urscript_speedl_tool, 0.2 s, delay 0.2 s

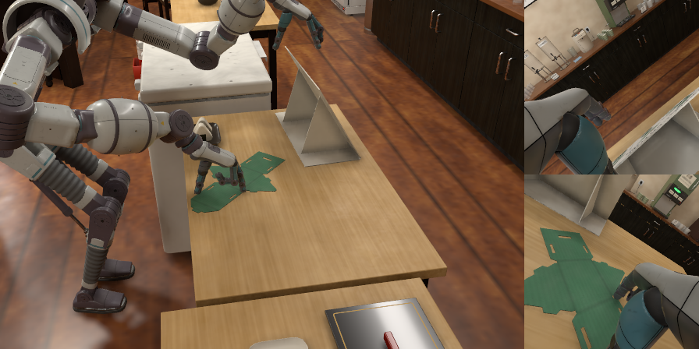R -143 897 1394, 0 100 -1, 100 0 4, 82, tips 22 -14 152, 23 121 155, 8 54 93. L 103 601 1827, 0 100 0, -100 0 -2, 119, tips 21 13 152, 30 -130 154, 6 -130 154. Base. Camera 1674, -1 52 85, 100 3 0

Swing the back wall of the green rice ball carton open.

speedl(in_tool([-0.005, -0.002, 0.004, 0.00, 0.01, -0.05]), a=5) # right
rq_move(119) # right
set_thumb([0.000, 0.000, 0.000]) # right
set_index([0.000, 0.000, 0.000]) # right
set_middle([0.000, 0.000, 0.000]) # right
speedl(in_tool([0.000, 0.000, 0.000, 0.00, 0.00, 0.00]), a=5) # left
rq_move(0) # left
set_thumb([0.000, 0.000, 0.000]) # left
set_index([0.000, 0.000, 0.000]) # left
set_middle([0.000, 0.000, 0.000]) # left
set_base([0.000, 0.000, 0.00])
